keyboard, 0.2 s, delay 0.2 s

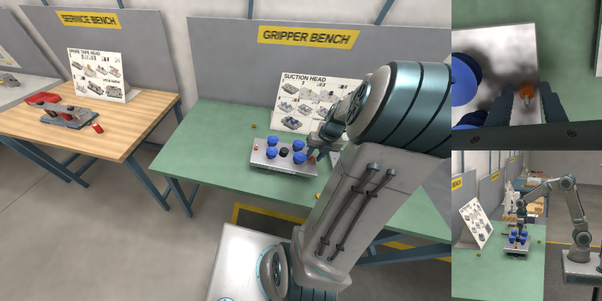R 377 507 406, 0 100 0, 97 0 -26, 34. Base. Head 14 49. Camera 589, 0 75 66, 100 0 0

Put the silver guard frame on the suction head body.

> r11 z2
